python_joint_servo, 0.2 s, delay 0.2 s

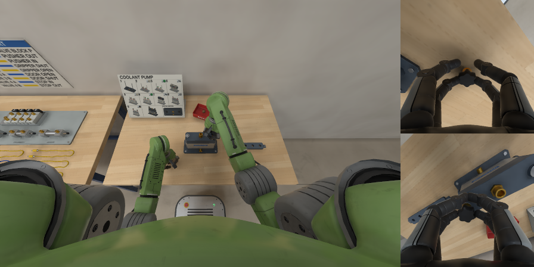R joints -19 -26 90 41 50 -134 8, 458 -68 185, 0 0 -100, 49 87 0, 0, tips 19 -3 145, 18 6 145, -18 21 146, -18 -24 146. L joints -4 -40 52 82 141 117 95, 351 181 33, 0 0 -100, -65 76 0, 22, tips 19 19 146, 18 -19 146, -18 -19 147, -18 19 146. Torso joints 814. Base. Head 0 60. Camera 99 1 824, 50 0 -87, 0 -100 0
right.servo_j([-0.328, -0.449, 1.575, 0.720, 0.871, -2.339, 0.141])
right.gripper.move(0.000)
right.move_thumb(0.019, -0.003, 0.145)
right.move_index(0.018, 0.006, 0.145)
right.move_middle(-0.018, 0.021, 0.146)
right.move_ring(-0.018, -0.024, 0.146)
left.servo_j([-0.061, -0.698, 0.916, 1.437, 2.463, 2.035, 1.653])
left.gripper.move(0.022)
left.move_thumb(0.019, 0.019, 0.146)
left.move_index(0.018, -0.019, 0.146)
left.move_middle(-0.018, -0.019, 0.147)
left.move_ring(-0.018, 0.019, 0.146)
torso.move(0.814)
base.move(0.000, 0.000, 0.000)
head.move(-0.001, 1.046)

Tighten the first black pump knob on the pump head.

right.servo_j([-0.330, -0.451, 1.604, 0.687, 0.869, -2.335, 0.254])
right.move_thumb(0.019, 0.025, 0.124)
right.move_index(0.018, -0.036, 0.112)
right.move_middle(-0.018, -0.026, 0.116)
right.move_ring(-0.018, 0.024, 0.116)
left.servo_j([-0.061, -0.699, 0.915, 1.439, 2.465, 2.032, 1.654])
left.move_thumb(0.019, 0.019, 0.147)
left.move_index(0.018, -0.019, 0.147)
left.move_middle(-0.018, 0.006, 0.136)
left.move_ring(-0.018, -0.005, 0.136)
head.move(0.000, 1.044)
